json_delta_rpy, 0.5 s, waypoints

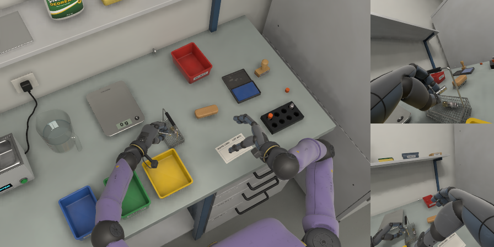R 482 -201 308, 58 52 -63, 72 -68 11, 83, tips 17 -11 104, 26 92 107, 7 92 107. L 697 -61 85, 13 -67 -73, -65 49 -57, 4, tips 17 -28 106, 26 -48 107, 7 -48 107. Camera 78 245 1393, 41 -26 -87, -49 -87 4

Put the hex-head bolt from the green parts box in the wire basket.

{"right": {"position": {"x": 0.1, "y": 0.7, "z": 0.1}, "rotation": {"roll": 0.0, "pitch": -0.2, "yaw": 0.0}}, "left": {"position": {"x": -0.2, "y": -30.8, "z": -31.9}, "rotation": {"roll": -0.5, "pitch": 2.4, "yaw": -2.5}, "grip": 0.00, "thumb": {"thumb_x": 1.1, "thumb_y": -14.0, "thumb_z": -4.2}, "index": {"index_x": 0.0, "index_y": 9.6, "index_z": -4.1}, "middle": {"middle_x": 0.0, "middle_y": 5.6, "middle_z": -2.1}}}
